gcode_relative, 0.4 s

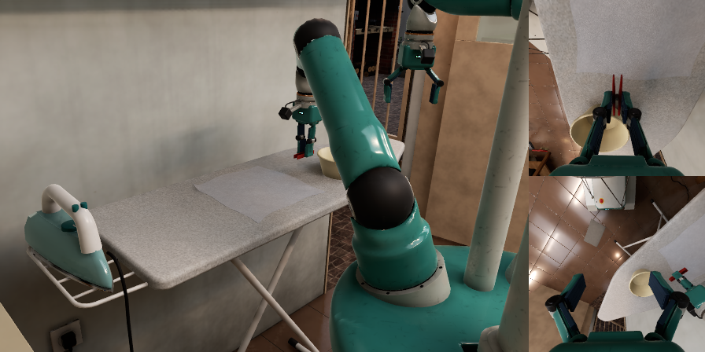R 435 57 1139, 0 0 -100, 0 100 0, 96. L 563 288 970, -1 0 -100, 70 71 0, 14. Camera -657 382 1386, 93 1 -38, 2 -100 2

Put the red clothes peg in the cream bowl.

T2 G91 G1 X42.1 Y-76.3 Z3.6 A0.0 B0.0 C0.0 S0.1
